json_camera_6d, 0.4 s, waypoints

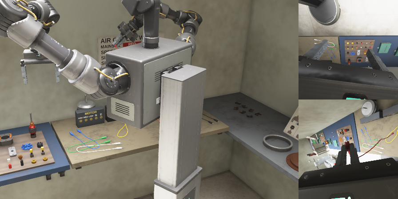R -183 -303 1864, -70 68 21, 65 50 57, 11. L -425 -77 1344, -2 92 39, -97 7 -22, 110. Base. Camera 969, 2 -92 -39
{"right": {"position": [-0.183, -0.303, 1.864], "rotation": [-0.284, -0.540, 0.792, 0.650, 0.499, 0.573], "gripper": 0.011}, "left": {"position": [-0.425, -0.077, 1.344], "rotation": [0.224, 0.385, -0.895, -0.974, 0.066, -0.215], "gripper": 0.110}, "base": [0.000, 0.000, 0.000]}

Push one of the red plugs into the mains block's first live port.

{"right": {"position": [-0.183, -0.303, 1.864], "rotation": [-0.284, -0.540, 0.792, 0.650, 0.499, 0.573], "gripper": 0.007}, "left": {"position": [-0.426, -0.077, 1.344], "rotation": [0.224, 0.385, -0.895, -0.974, 0.066, -0.215], "gripper": 0.110}, "base": [0.000, 0.000, 0.000]}
